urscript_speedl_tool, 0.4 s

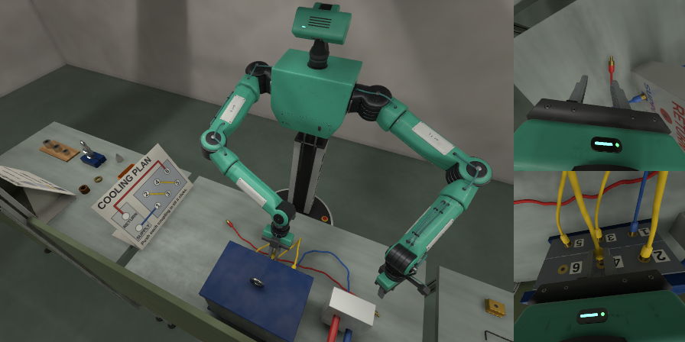R 47 991 442, -15 93 -32, 90 0 -43, 16. L 453 1011 311, 7 99 -15, -87 -1 -49, 45. Base. Camera 1138, -1 74 67, 100 2 0

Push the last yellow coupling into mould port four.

speedl(in_tool([-0.001, 0.006, -0.001, 0.00, 0.00, 0.00]), a=5) # right
rq_move(254) # right
speedl(in_tool([0.000, -0.001, -0.001, 0.00, 0.00, 0.00]), a=5) # left
rq_move(152) # left
set_base([0.000, 0.000, 0.000])
